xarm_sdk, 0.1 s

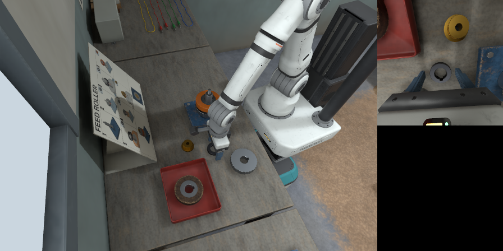R 431 100 15, 0 0 -100, -15 -99 0, 76. Base. Camera 709 458 806, -24 -52 -82, -91 40 1
arm.set_servo_cartesian([431.3, 99.7, 15.4, 179.8, 0.1, -8.8])
arm.set_gripper_position(587)
base.move(0.0, 0.0, 0.0)

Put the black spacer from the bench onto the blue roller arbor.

arm.set_servo_cartesian([431.4, 99.7, 15.6, 179.8, 0.1, -8.9])
arm.set_gripper_position(309)
